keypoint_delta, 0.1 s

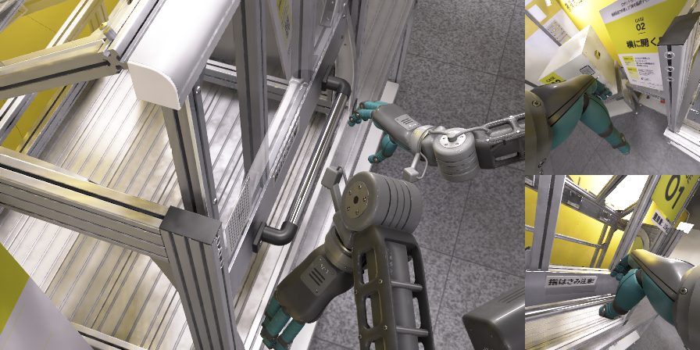R 176 1115 828, -43 87 26, -41 -44 80, 67, tips 15 5 124, 21 87 125, 4 87 125, -12 86 122. L 33 902 382, 1 100 5, 78 -4 62, 96, tips 15 12 123, 21 -106 124, 4 -106 125, -13 -107 122. Camera 2478, -2 83 56, 100 2 0

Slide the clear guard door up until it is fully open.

R501545480476488524467475486t500504500i500495500m500495500r500497500 L500500500
